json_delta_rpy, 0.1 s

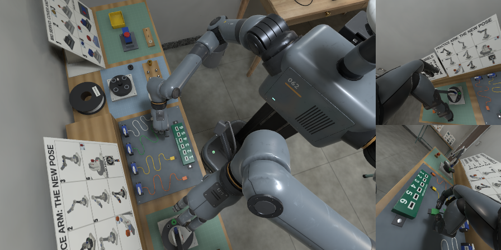R 418 -319 56, 11 0 -99, 55 83 6, 3, tips 17 31 107, 25 57 109, 6 45 64, -14 43 56. L 523 -21 462, 0 0 -100, -100 0 0, 96, tips 17 13 122, 29 -106 123, 6 -107 125, -18 -107 121. Camera 568 -50 993, -25 -21 -94, -75 66 5

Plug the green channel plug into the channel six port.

{"right": {"position": {"x": -4.2, "y": 3.1, "z": 3.9}, "rotation": {"roll": -1.1, "pitch": -4.2, "yaw": 0.0}, "grip": 0.00, "thumb": {"thumb_x": 0.2, "thumb_y": 1.0, "thumb_z": -0.9}, "index": {"index_x": 0.0, "index_y": -2.1, "index_z": -0.9}}}
